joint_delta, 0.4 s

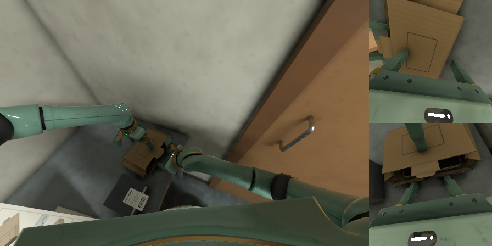R joints 24 17 -68 98 31 -55 -153, 367 67 819, 37 57 -73, 84 -55 0, 66. L joints 80 35 -112 88 106 -66 38, 437 173 849, -10 -14 -98, 54 82 -17, 108. Torso joints 404. Base. Head -5 54. Camera 118 -7 1432, 59 -5 -81, -9 -100 0

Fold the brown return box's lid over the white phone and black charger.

R493503500500478530495500 L495478487522455510560499
